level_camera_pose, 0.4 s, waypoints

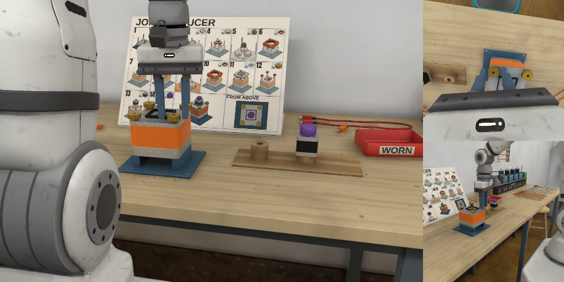R -72 211 717, 0 100 0, -100 0 2, 32. Base. Camera 334, 0 35 94, 100 1 0
R482553429500600500400500502032 B500500500

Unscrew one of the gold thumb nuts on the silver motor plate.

R482553429500600500437500578032
